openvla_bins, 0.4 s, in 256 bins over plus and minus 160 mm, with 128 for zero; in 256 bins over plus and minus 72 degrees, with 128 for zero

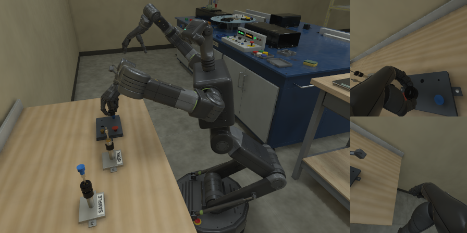R -223 -365 1325, 1 86 52, -100 -2 6, 96, tips 15 -12 123, 21 106 124, 4 106 125, -13 107 122, -28 104 102. L -308 -27 1150, 1 85 52, 68 -39 62, 28, tips 15 -25 124, 24 -68 126, 6 -68 125, -10 -40 60, -21 -40 55. Camera 1525, -1 -86 -52

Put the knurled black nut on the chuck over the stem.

128 128 128 128 128 128 255 128 128 128 128 128 128 128 128 128 128 128 128 128 128 128 132 90 67 128 128 128 32 129 125 127 128 129 127 128 129 128 128 127 126 128 127 126
